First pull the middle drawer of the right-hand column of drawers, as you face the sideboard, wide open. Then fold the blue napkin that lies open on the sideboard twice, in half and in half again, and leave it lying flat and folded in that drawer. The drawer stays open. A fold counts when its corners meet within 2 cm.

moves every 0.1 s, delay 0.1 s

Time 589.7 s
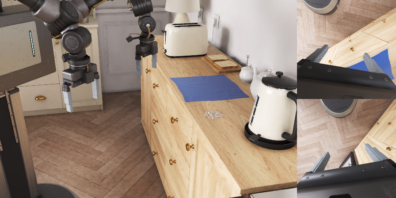C526 R443618479500600500555500583110e394511455 L495627582500600500555500584110e468534632

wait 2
L500500503500499499500
L502501507500497499500
L503502513500496498500e494501509
L504504518500494497500e492501512
L504505522500493496500e490504516
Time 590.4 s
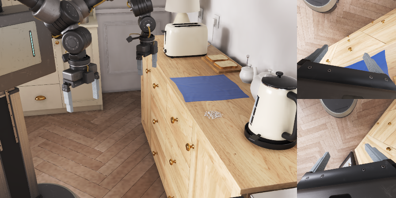C526 R444618479500600500555500583110e394511455 L496628586502600500551499586110e467534635

L503507525500491496500e489507519
L502510528500490496500e487509521
L501513529500489496500e486512523
L499516529499489496500e485515524
L497520529499488496500e485519525
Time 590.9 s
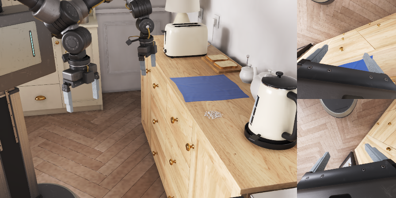C526 R443618479500600500555500583110e394511455 L497633600509600500536496593110e461538645

L494524526499488496500e486523524
L492528522499489497500
L490531516498490497500e489529519
L488534510498491498500e491534518
L487535503498492498500e495537513
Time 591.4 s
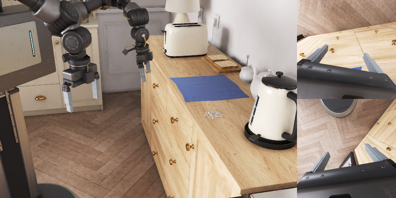C526 R443618479500600500555500583110e394511455 L493647611515599499517498599110e453551656

L486536496497493498500e498538508
L486535489497495498500e500537505
L486534483497497499500e505537501
L487532478498499499500
L489528474498500498500
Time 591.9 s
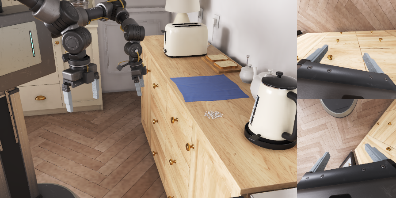C526 R443618479500600500555500583110e394511455 L486665606517598496508503600110e453570660

L490525472498501497500e513530488
L492521471499503497500e516524486
L495516471499504496500e516521482
L495513473500504496500e517517482
L496510475500504496500e517512481
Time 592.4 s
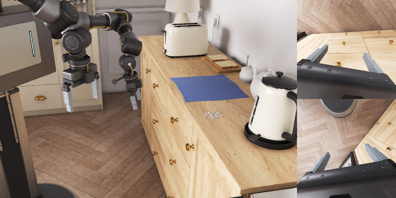C526 R443618479500600500555500583110e394511455 L483675593522597493511504599110e460584654

L499506477500505495500e516508480
L500504480501505495500e516506482
L500502483501505495500e514503483
L501501486501504496500e512502486
L502500489501503497500e510501488
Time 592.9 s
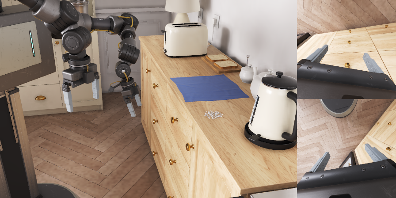C526 R443618479500600500555500583110e394511455 L482679582529595492520502598110e468588645

L502500492501502497500e509500491
L502499494500502497500e505498492
Le502499496
hold
hold
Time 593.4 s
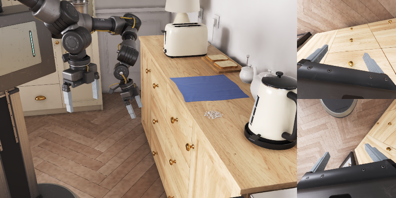C526 R443619479500600500555500583110e394511455 L483679578533594492523500597110e471588640

hold
L500500499
hold
L503506500500499499491
L512522501500495496500
L520536501500492493482
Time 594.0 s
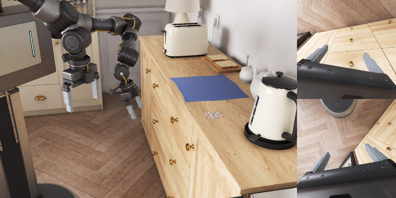C526 R443618479500600500555500583110e394511455 L484680578534594492522500597110e471589640

L524543501500490492500
L524544501500490491489
L524544501500490491500
L523543501500490491491
L524542501499490491500e501526481
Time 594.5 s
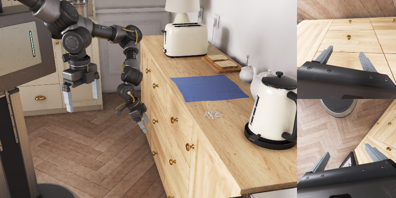C526 R443618479500600500555500583110e394511455 L496702579548588500505497600075e472601635

L524542501499490491491
L524542501499490491500
L523543501500490492491
L523543501500490491500e496534468
L520536500499491492500e496530469
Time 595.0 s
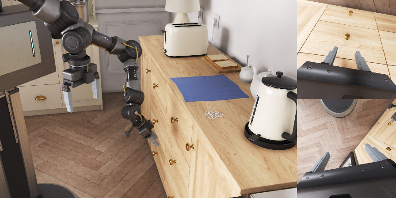C526 R443618479500600500555500583110e394511455 L509724580559580509487498599055e472616623

L511520500
hold
L500500500
hold
hold
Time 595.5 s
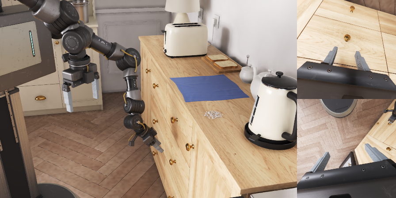C526 R443618479500600500555500583110e394511455 L512731580563577512481500598055e471624615

hold
R500501500 L500501500
R499507500e500507500 L500507500e500508500
R499516500e500516500 L500515500e500517500
R500524500e500523500 L500523499e499524499
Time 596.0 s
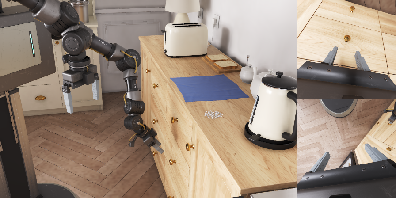C526 R443620479500600500555500583110e394512455 L512733580563577512481500598055e471625615

R501526500e502525500 L500527500e499526498
R500526500e502525499 L500527500e499526497
R499523500e500523499 L499523500e500523499
R500516499e497519501 L500515500e501519503
R500507499 L500507500
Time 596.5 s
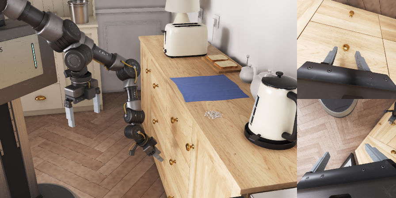C526 R443633479500600500555500584110e395524455 L512746580563577512481500598055e470637614

R500501500 L500501500
hold
hold
hold
L513509502
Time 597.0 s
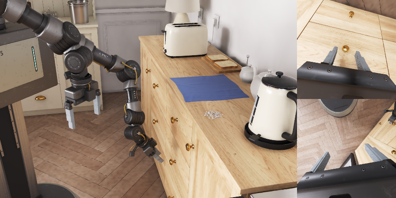C526 R443634479500600500555500583110e394527455 L512747580563577512481500598055e470640615

L525517504500500500497
L531520505
L528518505
L523514505500500500496
L518511504
